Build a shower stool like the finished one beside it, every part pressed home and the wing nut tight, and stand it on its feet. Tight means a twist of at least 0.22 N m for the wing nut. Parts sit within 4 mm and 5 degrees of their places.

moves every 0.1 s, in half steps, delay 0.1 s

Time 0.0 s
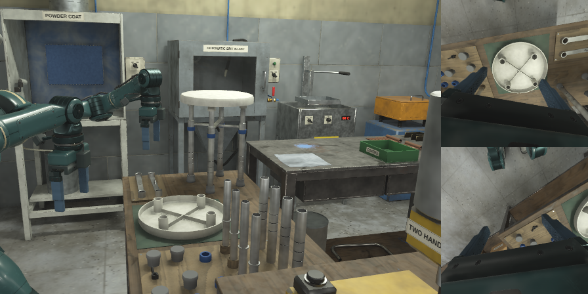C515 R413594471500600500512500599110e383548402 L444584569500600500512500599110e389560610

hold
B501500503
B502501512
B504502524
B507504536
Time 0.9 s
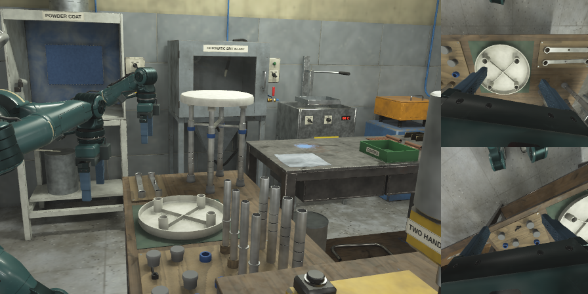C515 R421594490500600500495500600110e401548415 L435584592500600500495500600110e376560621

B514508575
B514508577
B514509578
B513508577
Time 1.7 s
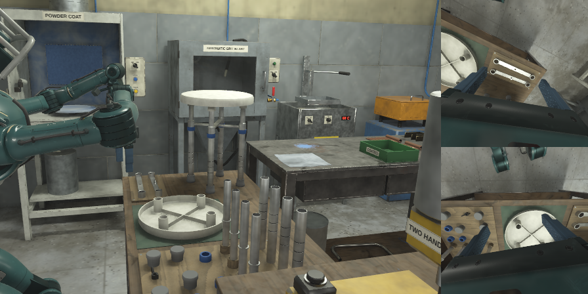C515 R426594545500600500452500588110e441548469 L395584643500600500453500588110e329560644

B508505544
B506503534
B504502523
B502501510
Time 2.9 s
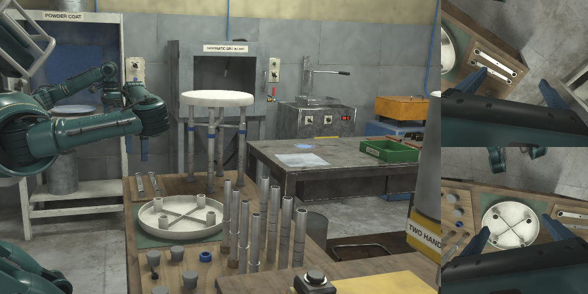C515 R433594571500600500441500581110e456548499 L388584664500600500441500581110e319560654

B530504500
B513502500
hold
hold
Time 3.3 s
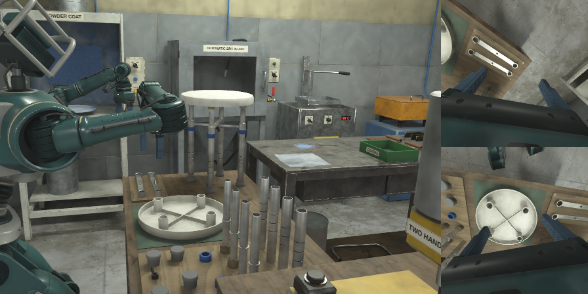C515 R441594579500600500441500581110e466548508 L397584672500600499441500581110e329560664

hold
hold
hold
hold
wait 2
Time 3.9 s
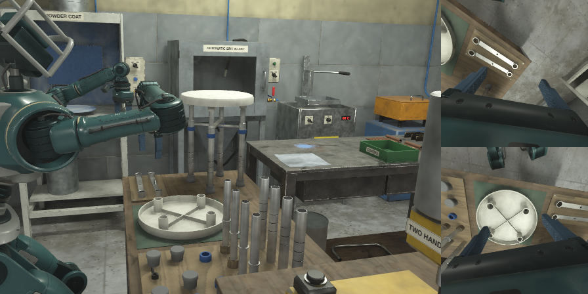C515 R440594578500600500441500581110e466548508 L396584671500600500441500581110e328560663

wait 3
R507496492500504500460
R516494483500510500460
R527490474500516500460
R536486465500522500460
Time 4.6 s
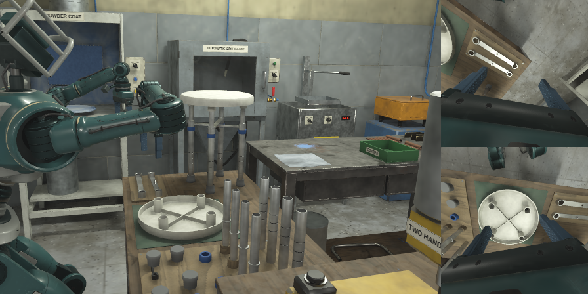C515 R442594577500600500444500583097e466547506 L396584671500600500441500581110e328560663

R545484456500528500462
R551484446500532500500
R555482441500534500500
R555480441500536500500
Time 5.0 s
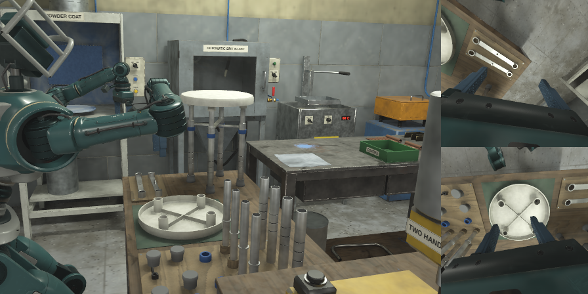C515 R451590568500600500461500592061e467547495 L396584671500600500441500581110e328560663

R559480441500536500500
R563484444500536500500
R567492442498534501500e490498447
R573498441497534499500
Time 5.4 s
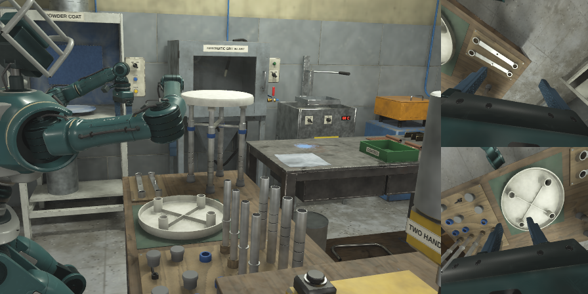C515 R464587555500600501487499599050e466548481 L396584671500600500441500581110e328560663

R572502439499532498500
R574504438500534500500
R575504437500534500500
R577502436499534498500
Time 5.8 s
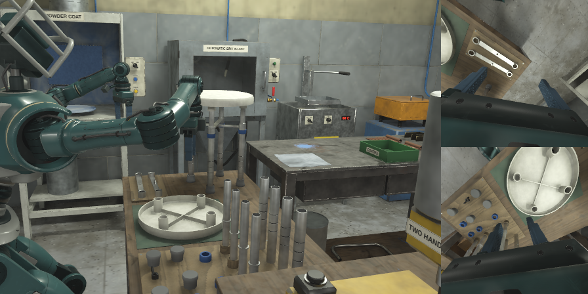C515 R480587542500600500512500599050e464549471 L396584671500600500441500581110e328561663

R576502439499534498500
R575504440500532500500
R563506448500528500500
R554504456499524498500e494496489
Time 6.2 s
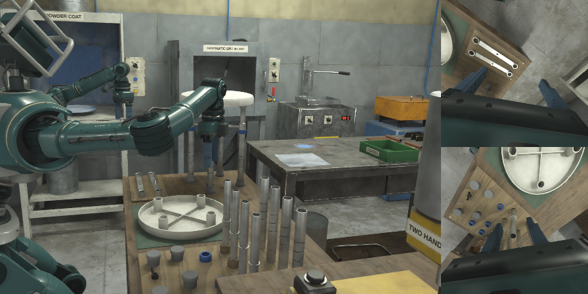C515 R496587529500600500536500593050e462551465 L396584671500600500441500581110e328561663

R539502468499518498500
R526498477500512500500
R514500488500506500500
hold
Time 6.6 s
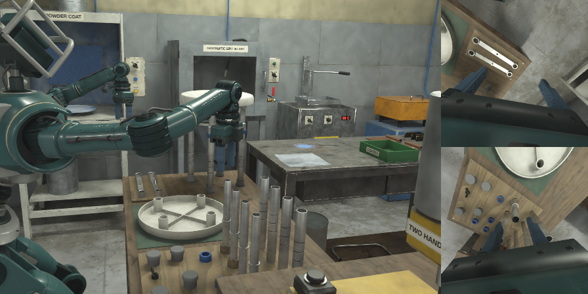C515 R505588522500600500549500587050e462551463 L396584671500600500441500581110e329561663

hold
hold
hold
R501508502500500500490
R501520502
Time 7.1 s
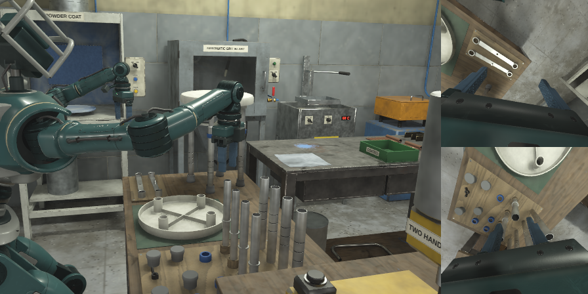C515 R506588521500600500550500587050e462551463 L396584671500600500441500581110e329561663

R501534502
R501544502
R501556502
R503562501
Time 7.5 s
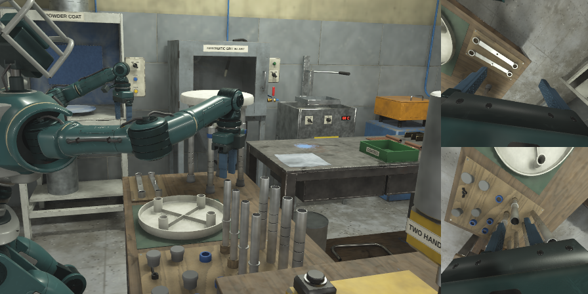C515 R506594522500600500550500587040e462553463 L396584671500600500441500581110e329561663

R503558501499502498500
R502550499
R500538500500500500500
R501526502
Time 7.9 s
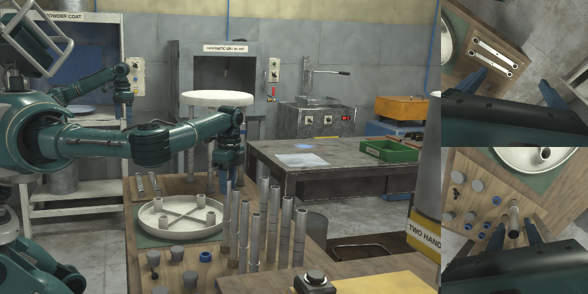C515 R507606522500600500551500586040e462557462 L396584671500600500441500581110e329561663

R501514502
R500504500
hold
hold
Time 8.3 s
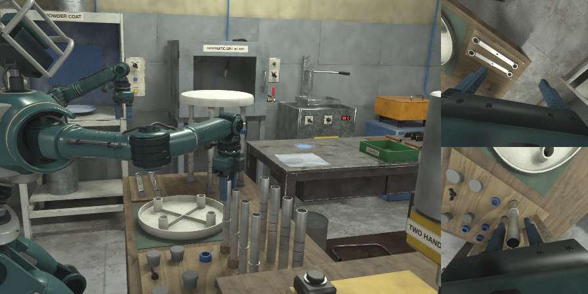C515 R507610522500600500550500586040e462558462 L396584671500600500441500581110e329561663

hold
R499500498500500500460
R496500497
hold
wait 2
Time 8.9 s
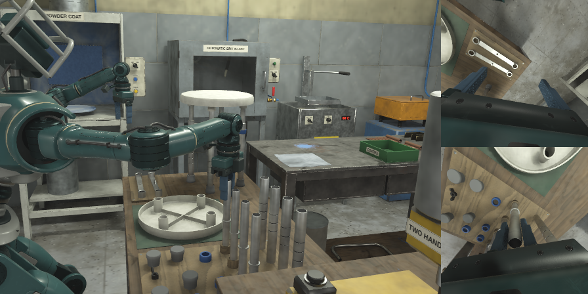C515 R506610522500600500550500586022e461558461 L396584671500600500441500581110e329561663

hold
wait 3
R500488500
R500472500
R500454500
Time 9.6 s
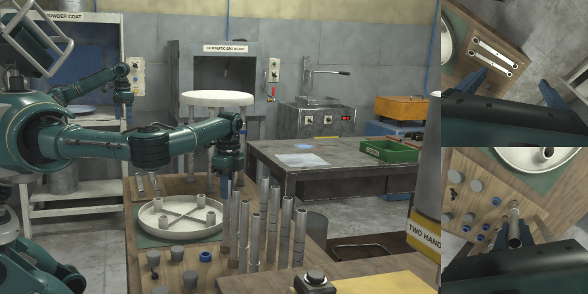C515 R506608522500600500550500586021e461558461 L396584671500600500441500581110e329561663

R498444501
R497438511
R493438524
R486452546e510474531
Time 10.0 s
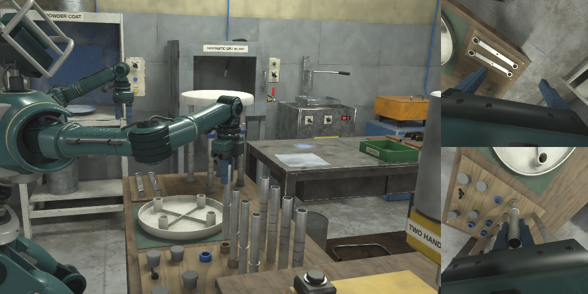C515 R506596523500600500550500586021e462555463 L396584671500600500441500581110e329561663

R481474562
R479490579
R476498587
R476500592
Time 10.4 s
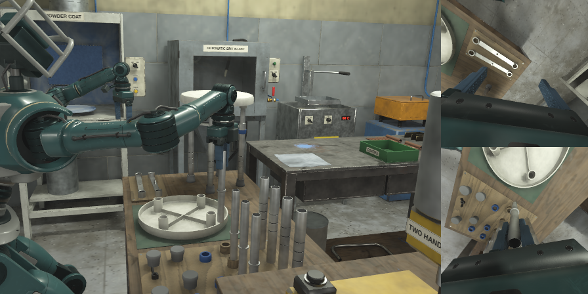C515 R502591537500600500550500586021e465551472 L396584671500600500441500581110e328561663

R474500588
R474500588
R475500590
R475500590
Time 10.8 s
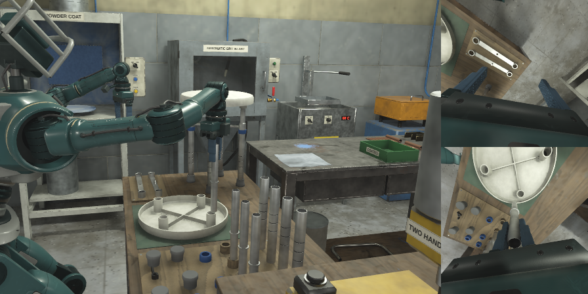C515 R496591557500600499550500586021e467550486 L396584671500600500441500581110e328561663

R477500589
R477500589
R477500589
R477500589
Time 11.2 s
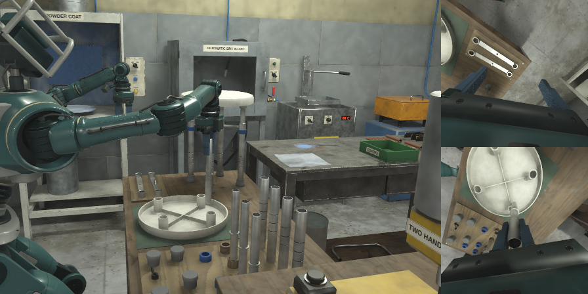C515 R491591576500600499550501586021e467549504 L396584671500600500441500581110e328561663

R477500589
R476500587
R477500585
R480504569
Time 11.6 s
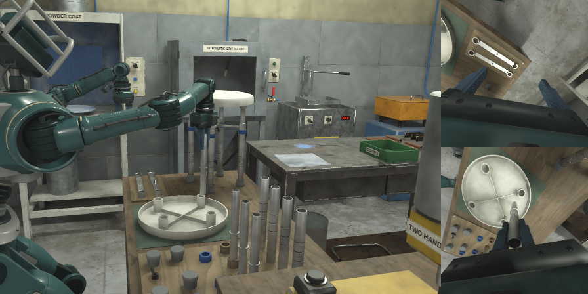C515 R486592595500600499550501586021e462548523 L396584671500600500441500581110e328561663

R486510550
R495518530
R499522512
R501516502
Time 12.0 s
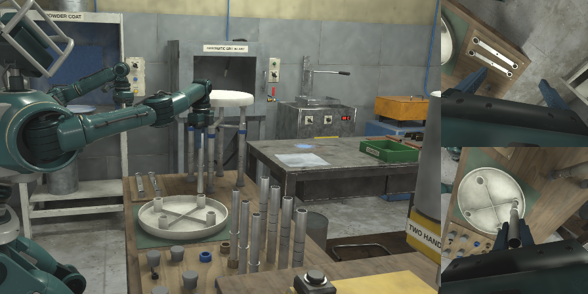C515 R483594604500600500550500586021e455549535 L396584671500600500441500581110e328561663

hold
hold
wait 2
R503500501
R505502502
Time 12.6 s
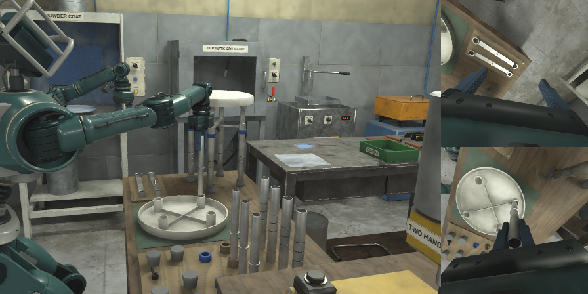C515 R483596604500600500550500586021e456550535 L396584671500600500441500581110e328561663

hold
R503504501
R502506499
R500508500
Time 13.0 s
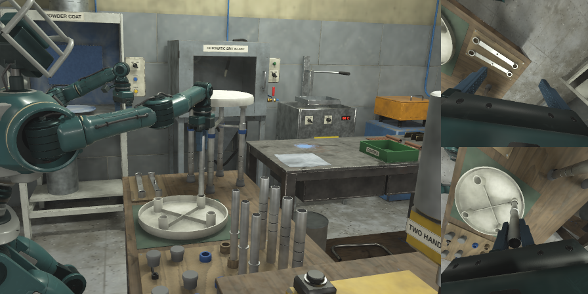C515 R484597605500600500550500586021e455551536 L396584671500600500441500581110e328561663

R500510500
R500512500
R500516500
R500518500
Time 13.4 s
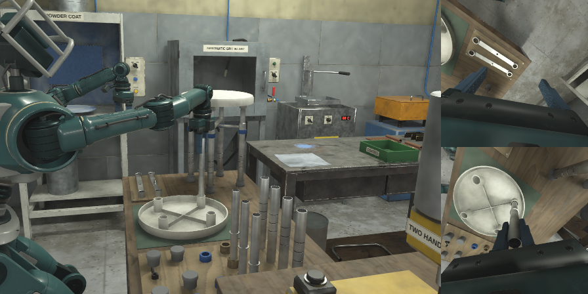C515 R484599605500600500550500586021e455552536 L396584671500600500441500581110e328561663

R501518502
R501512502
R500506500
R500502500
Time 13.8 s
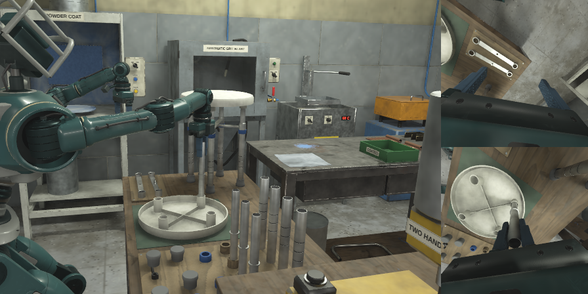C515 R484602605500600500550500586021e456553536 L396584671500600500441500581110e328561663

hold
hold
hold
R500504500
R500510500
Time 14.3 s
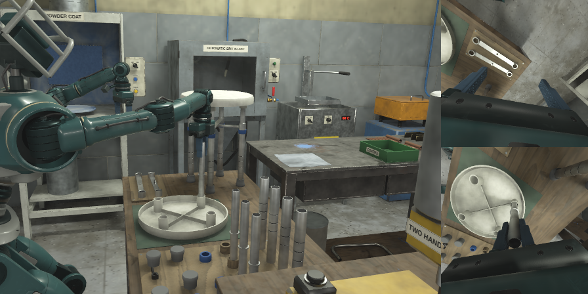C515 R484603605500600500550500586021e456554536 L396584671500600500441500581110e328561663

R502514499
R502512499
R502510499
R500508500
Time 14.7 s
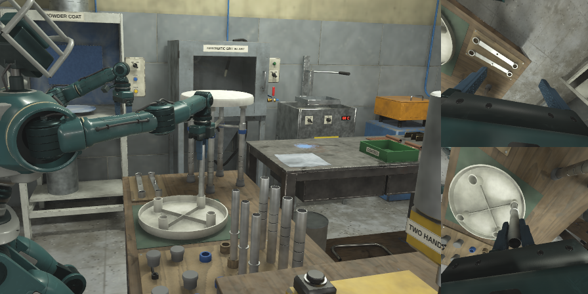C515 R484605605500600500550500586021e456555535 L396584671500600500441500581110e328561663

R500508500
R500506500
R502508499
R502512499
R502514499
R502516499
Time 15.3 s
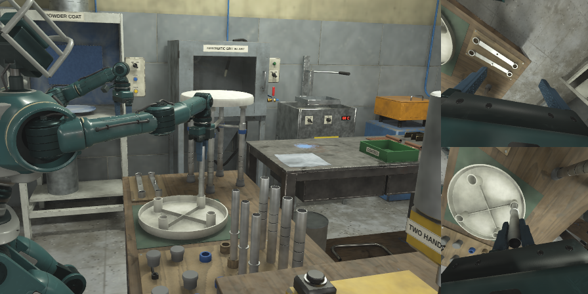C515 R484606605500600500550500586021e456556535 L396584671500600500441500581110e328561663

hold
hold
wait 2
R502508499
R502504499
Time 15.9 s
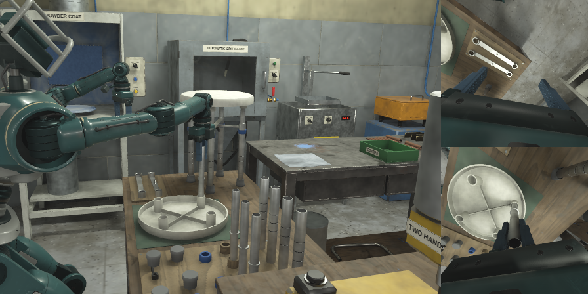C515 R484606605500600500550500586021e456556535 L396584671500600500441500581110e328561663

R502500499
R502496499
R502494499
R502492499
hold
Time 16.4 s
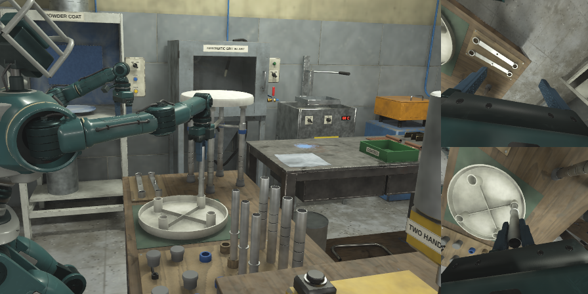C515 R484606605500600500550500586021e457556535 L396584671500600500441500581110e328561663

hold
R498492501
hold
hold
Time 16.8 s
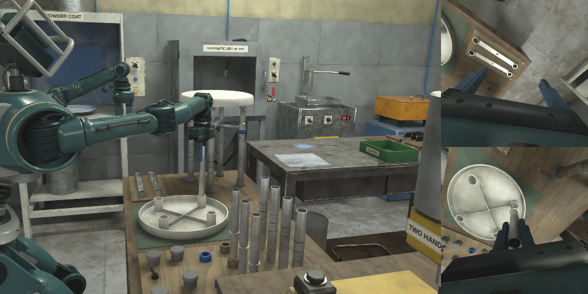C515 R484606605500600500551500586021e457555535 L396584671500600500441500581110e329561663

hold
R499498498
R499500498
R497504499
R497504499
hold
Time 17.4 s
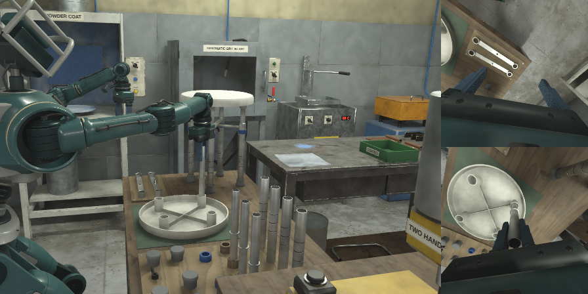C515 R484606605500600500550500586021e456555535 L396584671500600500441500581110e328561663

hold
R498504496500500500523
hold
hold
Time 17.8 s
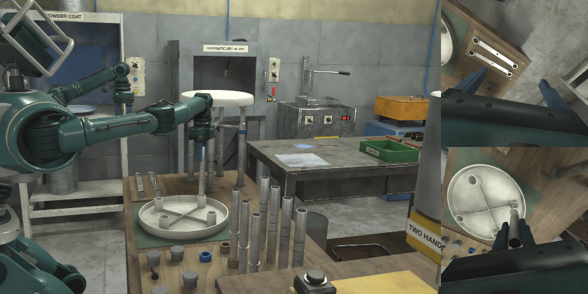C515 R484606605500600500550500586031e457556535 L396584671500600500441500581110e328561663

hold
hold
R500500500
R500498500
R500486500
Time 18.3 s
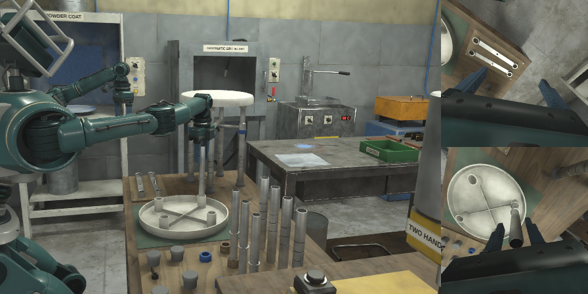C515 R484607605500600500550500586044e457556535 L396584671500600500441500581110e328561663

R500472500
R500454500
R501444497
R502430495
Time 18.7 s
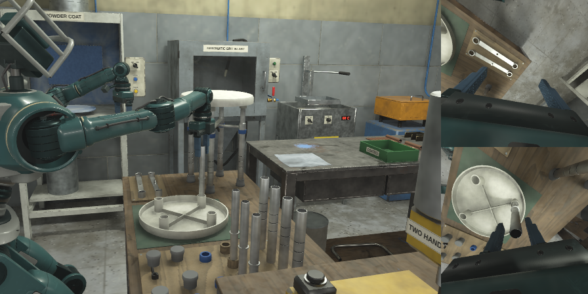C515 R484599605500600500550500586044e456553535 L396584671500600500441500581110e328561663

R503426489
R507444467
R515470438
R522490418e540488413
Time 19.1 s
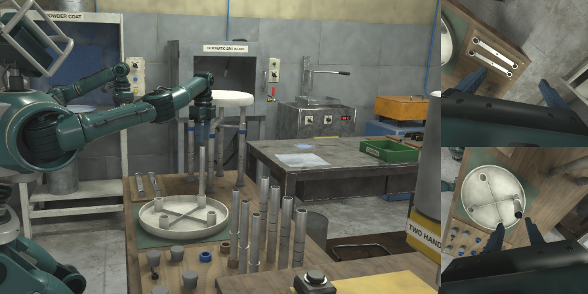C515 R485587600501600500550500586044e456546533 L396584671500600500441500581110e328561663

R525496410
R522500409
R521500412
R520498410
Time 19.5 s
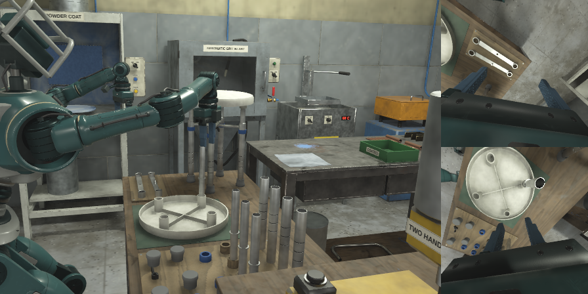C515 R490586581501600500550499586044e464545513 L396584671500600500441500581110e329561663

R522498409
R524500408
R526500407
R526500407
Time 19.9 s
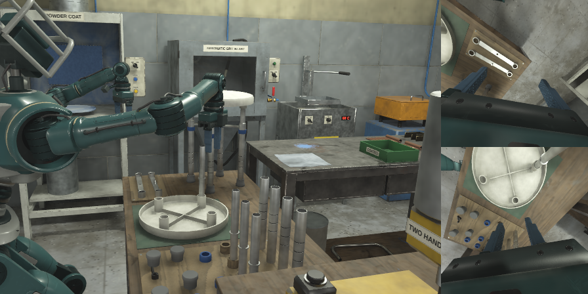C515 R495586561501600500550499586044e467546495 L396584671500600500441500581110e328561663

R525500405
R525500405
R526500407
R526498407
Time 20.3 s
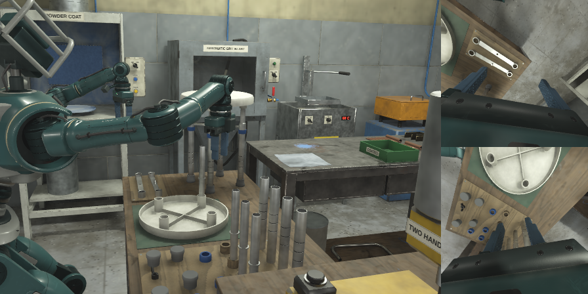C515 R501585541500600500550499586044e466548478 L396584671500600500441500581110e329561663

R524498408
R524496408
R524498408
R522500409e478502450
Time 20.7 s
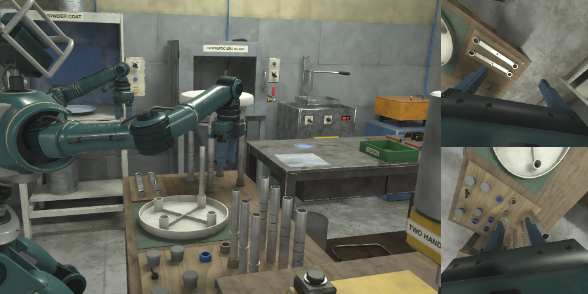C515 R507585521500600500550499586044e462551465 L396584671500600500441500581110e329561663

R520506415
R517522430
R513542448
R507564474
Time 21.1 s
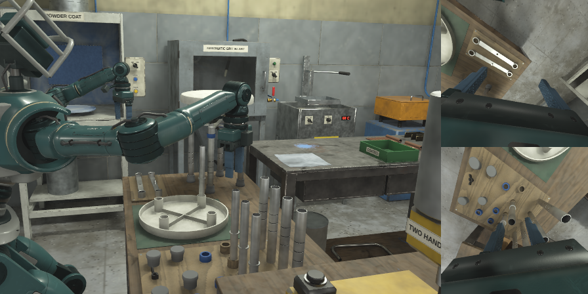C515 R511588504500600500550500586044e458552455 L396584671500600500441500581110e328561663

R500578491
R497578499
R497568499
R500550500
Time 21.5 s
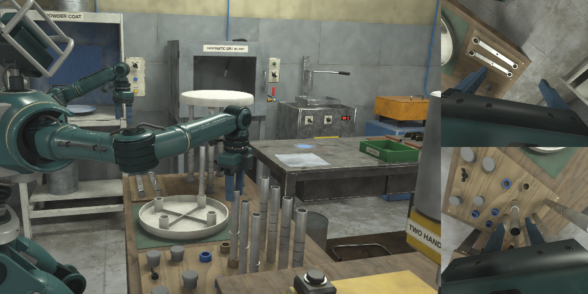C515 R511604502500600500550500586044e456557451 L396584671500600500441500581110e328561663

R503534501
R503518501
R500506500
hold
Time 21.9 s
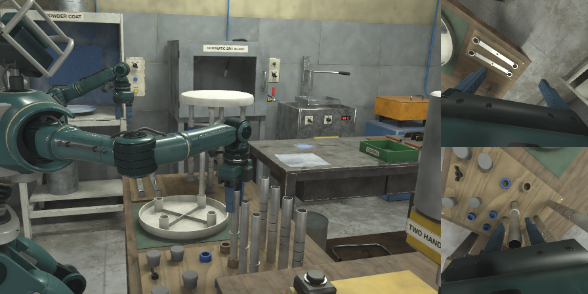C515 R511610502500600500550500586044e456559451 L396584671500600500441500581110e328561663

hold
hold
R502500499500500500460
R503500496500500500460
R504500498500500500462
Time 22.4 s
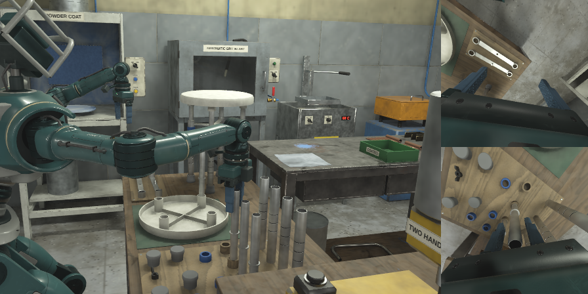C515 R511610502500600500550500586038e456559451 L396584671500600500441500581110e328561663

R502500499
hold
hold
hold
hold
